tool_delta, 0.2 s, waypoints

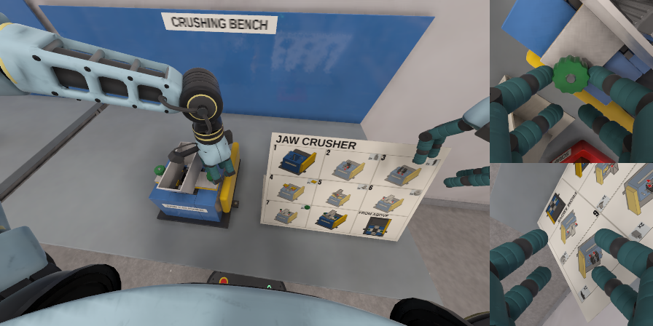R 355 235 173, 1 100 0, -42 0 91, 36, tips 19 -26 131, 19 26 131, -19 26 131, -19 -26 131. L -74 368 251, -1 100 0, -53 0 85, 25, tips 19 20 132, 19 -21 131, -19 -15 130, -19 14 130. Camera 549, 0 80 61, 100 0 0

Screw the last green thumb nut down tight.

R500500500500500500501t500500501i500500500m500500500r500501500 L500500500500500500482t500470482i500544470m500537474r500463473
